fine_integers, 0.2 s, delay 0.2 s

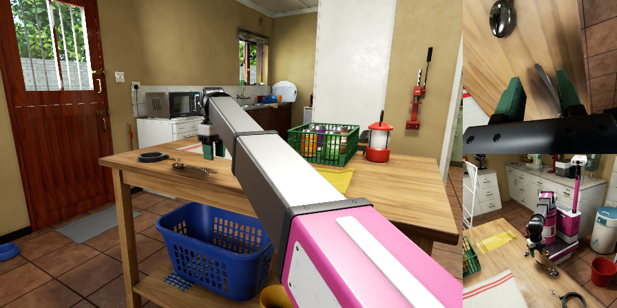R 625 747 968, 0 0 -100, -99 17 0, 44. Camera -114 213 1186, 82 52 -23, 53 -85 -1
62492,74740,96789,20260,-23982,61,4372

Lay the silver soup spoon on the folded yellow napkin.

62700,82017,96978,23977,-20330,-44,4373
